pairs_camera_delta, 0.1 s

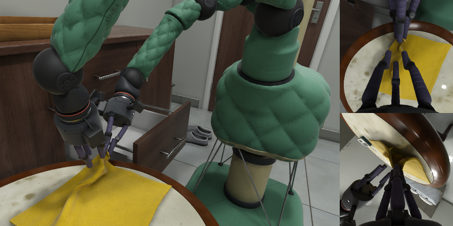R -167 99 614, -19 84 -51, 20 54 82, 6. L -184 103 560, 0 71 71, 95 -21 21, 28. Camera 912, 9 -91 -40

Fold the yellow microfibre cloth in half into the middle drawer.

R: position x=+0 y=+0 z=+0 grip=-1 | L: position x=+2 y=-17 z=-14 rotation rx=-0.2 ry=-0.2 rz=-0.2
